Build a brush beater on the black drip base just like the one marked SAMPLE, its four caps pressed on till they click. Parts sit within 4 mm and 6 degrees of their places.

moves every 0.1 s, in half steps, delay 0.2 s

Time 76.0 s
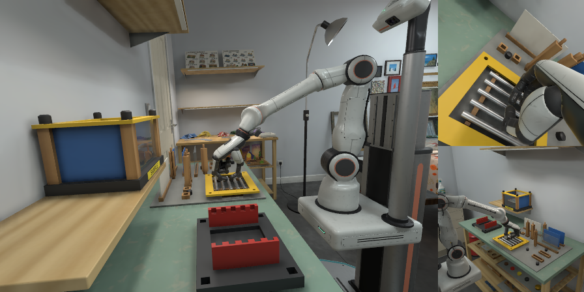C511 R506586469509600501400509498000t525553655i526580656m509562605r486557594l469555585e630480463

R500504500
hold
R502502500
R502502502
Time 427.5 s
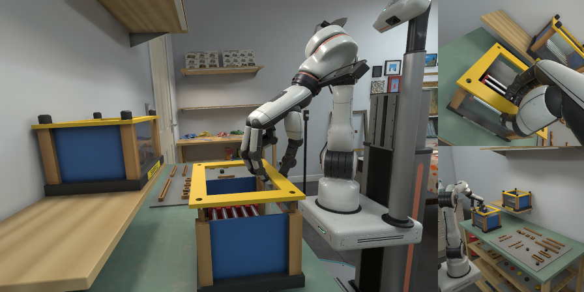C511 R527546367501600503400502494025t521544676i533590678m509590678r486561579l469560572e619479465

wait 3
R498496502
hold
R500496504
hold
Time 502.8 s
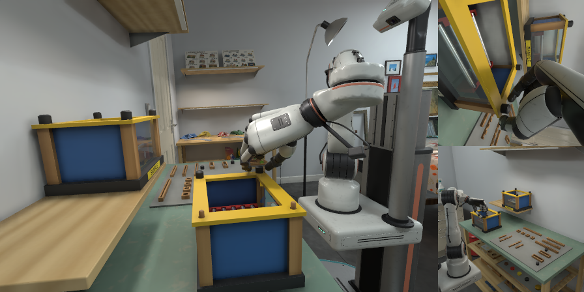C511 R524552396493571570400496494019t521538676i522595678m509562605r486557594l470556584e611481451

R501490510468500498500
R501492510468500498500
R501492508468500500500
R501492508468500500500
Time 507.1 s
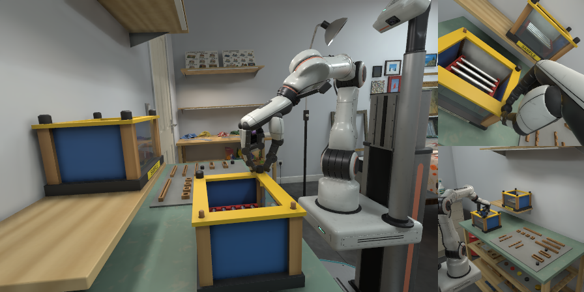C511 R524549395498600501400498497006t522547676i523584678m509564590r486560580l469559572e633482480

hold
R500500502
R500502502
hold
hold
R500502502
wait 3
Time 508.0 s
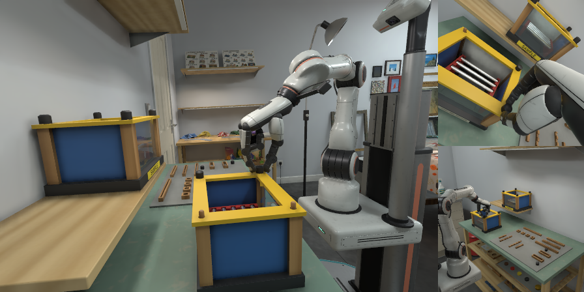C511 R524550395498600501400498497006t522547676i523584677m509564590r486560580l469559572e634482480

hold
R500502502
R500504502
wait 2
R500504500
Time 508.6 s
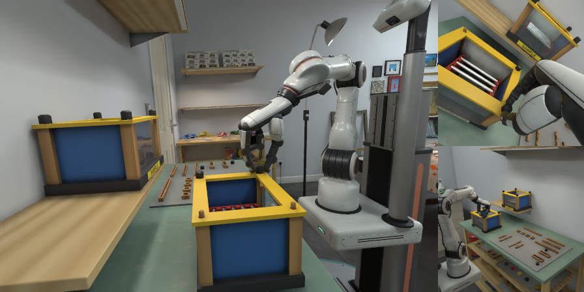C511 R524550395498600501400498497006t522547676i523584677m509564590r486560580l469559572e634482480

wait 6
R500502502
R500500502
R500498502
hold
R500496502t502511497m500500499r500502499
R500494502
hold
hold
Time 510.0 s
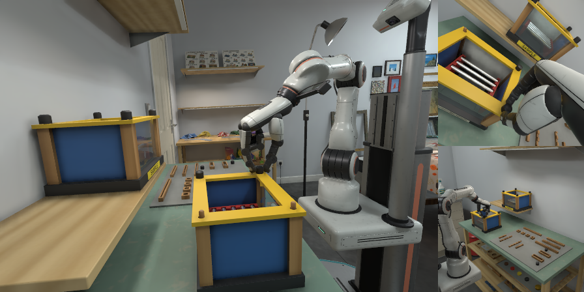C511 R524550395498600502400498497006t522547676i523584677m509564589r486560580l469559572e633482480

hold
R500496500
hold
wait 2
R500500502
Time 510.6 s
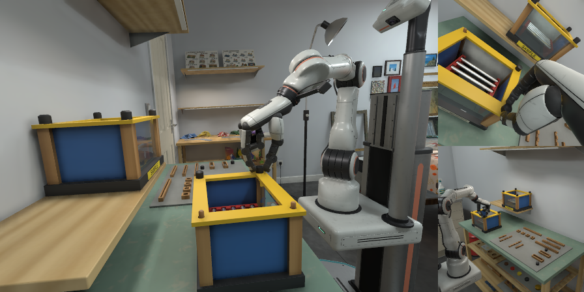C511 R524549394498600502400498497006t522547676i523584677m510564589r486561579l469559572e633482480

R500502502
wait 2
Rt501509497i501493498
Rt500503499i500498499
Rt500499500i500501500
Rt500498500i500501500
Rt500498500i500501500
Rt500498500i500502500
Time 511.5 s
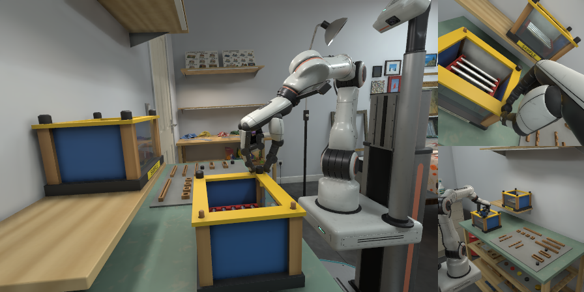C511 R524550394498600501400498497009t522544676i523586678m510564589r486561579l469559572e633482480

Rt500495500i499506500m500499502r500499502l500499502
Rt500495500i499507500m500500503r500500505
Rm500498510r500497508l501497507
Rt499498500m500499507r500499504l501498504
Rm500497507r500496506l501497505
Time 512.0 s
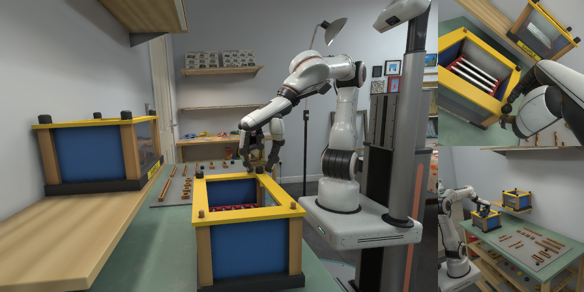C511 R524550394498600501400498497017t522539676i522594678m510562594r486560585l469557576e633482480

Rm499498505r500498507l501498504
Rm499499505r500498505
Ri499500500r500500503l500500502
Rm500501502r500501501l500501502
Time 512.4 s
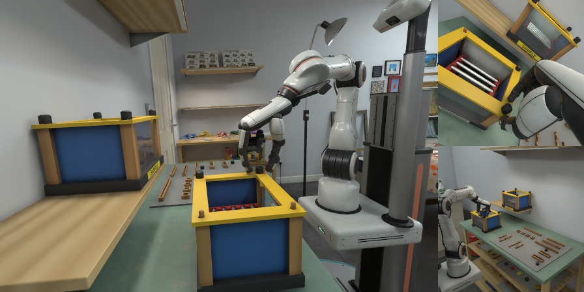C511 R524550394498600501400498497017t521539676i522595678m509559602r486556592l470554582e633482480

R500496502m500501502
R500484502l500501502
R498470504m500502502
R487458513
R472458526
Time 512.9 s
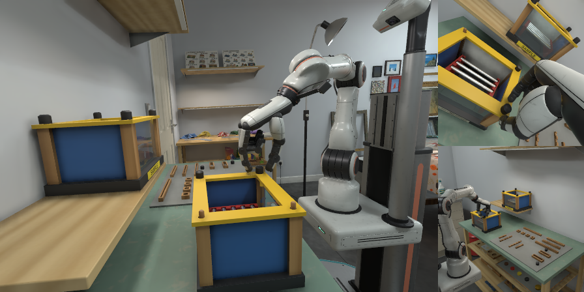C511 R524548395498600501400498497018t521538676i521595678m509560604r486557594l470555584e634482480

R455470545
R446484562
R447494572500502500500
R452500578500506500500
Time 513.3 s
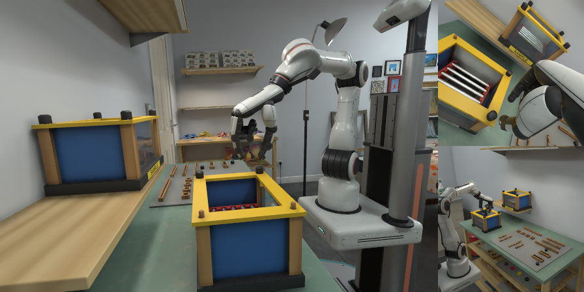C511 R517540402498600501400498497018t521538676i521595678m509562605r486557594l470556585e635482477

R458508581500514500500
R460512583500518500500
R464514583502522502500
R466516585502526502500
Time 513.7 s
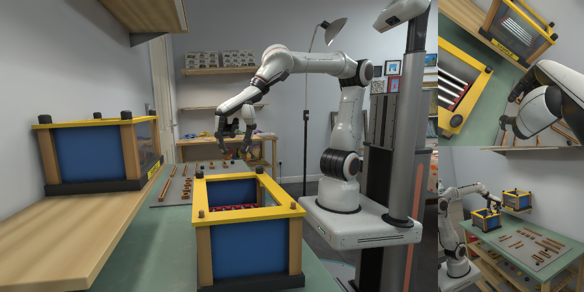C511 R507541418500600501400500504018t521538676i521595678m509562605r486557594l470556585e636481472

R468518583502528500500
R468520583502530500500
R470522584502530500500
R472522584502530500500
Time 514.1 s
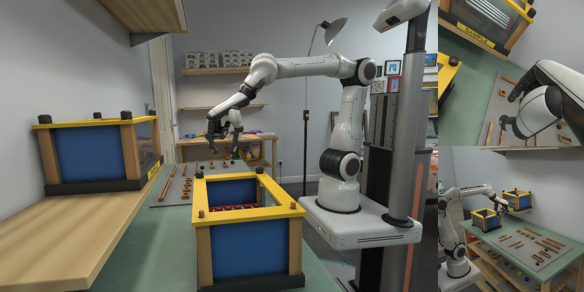C511 R498545437501600500403501522018t521538676i521595678m509562605r486557594l470556585e634481469

R474522584502532500500
R474524584502532500500
R474522584504530500500
R476522586504528500500
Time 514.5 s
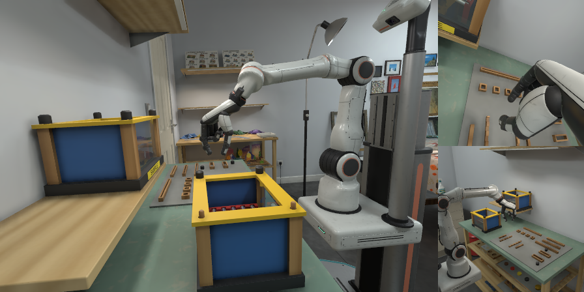C511 R491550455502600499410502544018t521538676i521595678m509562605r486557594l470556585e628480466

R476520586502528500500
R476518584502530502500
R476518586504532502500
R476518586504532502500
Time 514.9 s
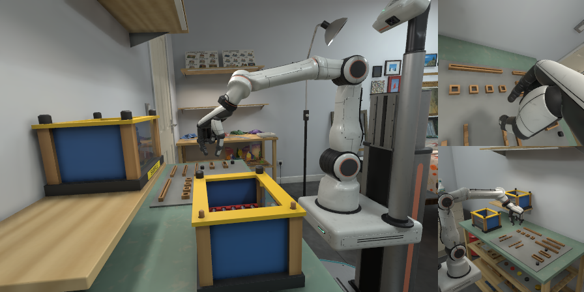C511 R486554472503600499420503559018t521538676i521595678m509562605r486557594l470556585e623480465

R476516584504532502500
R478518584504534500500
R480518584504534500500
R480520584504532502500
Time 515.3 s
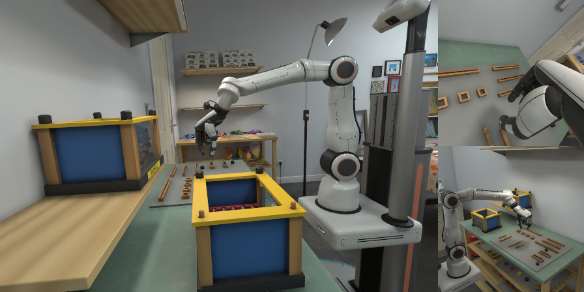C511 R480558492502600499436502577018t521538676i521595678m509562605r486557594l470556585e613480465

R480522586502532502500
R480524586502532502500
R480526584504530500500
R482530582504526500500
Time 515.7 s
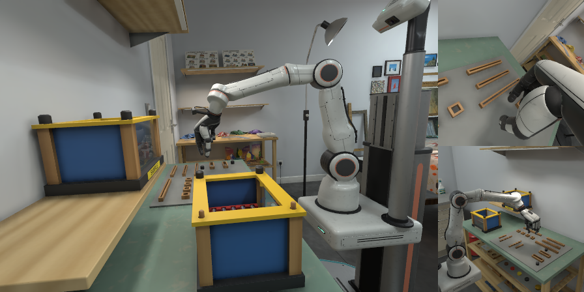C511 R474563514502600498459502591018t521538676i521595678m509562605r486557594l470556585e597482469

R486536581504522502500
R492540577502516502500
R495542563502508502500
R497542544
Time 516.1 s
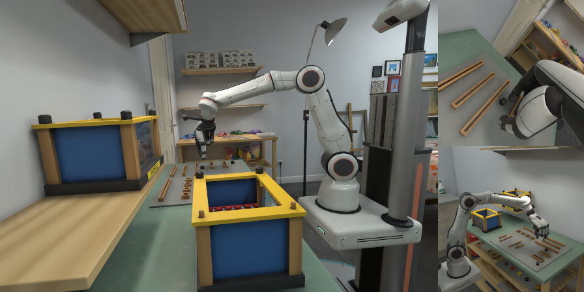C511 R471570533502600499477501597018t521538676i521595678m509562605r486557594l470556585e586486475

R500536526
R499526514
R500514506502502500500
hold
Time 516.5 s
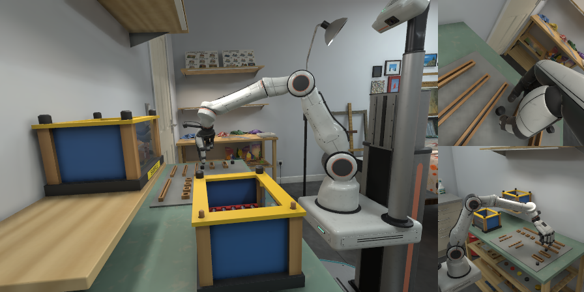C511 R470579542502600499479501598018t521538676i521595678m509562605r486557594l470556585e582488478

hold
hold
hold
hold
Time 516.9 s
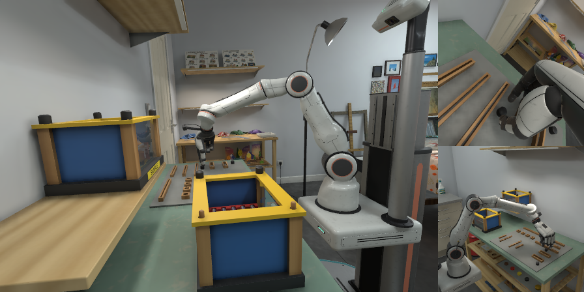C511 R470580543502600500480501598018t521538676i521595678m509562605r486557594l470556585e582489478

hold
R504498498
R504498496
hold
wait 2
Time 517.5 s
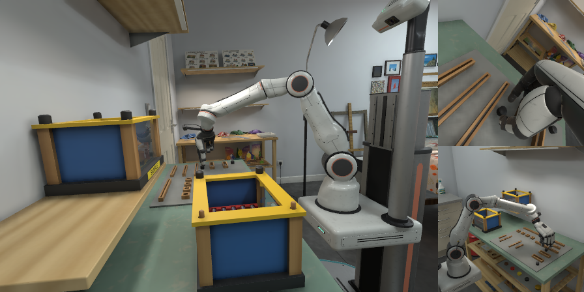C511 R470580542502600500480501598018t521538676i521595678m509562605r486557594l470556585e582488477

Ri500499500
R502500502t501504499i501495499m500500499r500500499l501500498
R502504502t501500500i500499500m499500500r500499500l501500500
R504508502502500502500t500504499i500496499m500500499r500500499l500500499
R504508502t500508499i501492498m500500496r500500496l500500496
R502508502t500510498i501490497m500500495l501500496
R502508502t500497501i499504501m500500503r500500502l500500502
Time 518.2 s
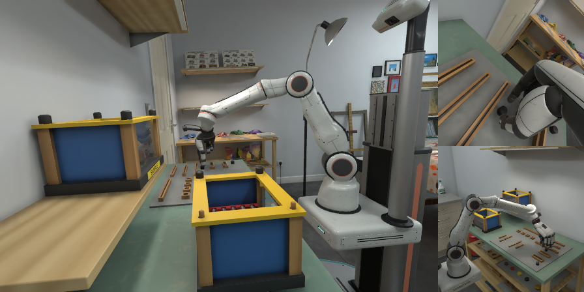C511 R470582543501600501480500598013t522542675i522591677m509562604r486557593l470556584e582488477

R502510500m500500503r500500503l500500503
R502510500m500500503r500500503
R502510498t500497501m500501502l500500501
R502508498
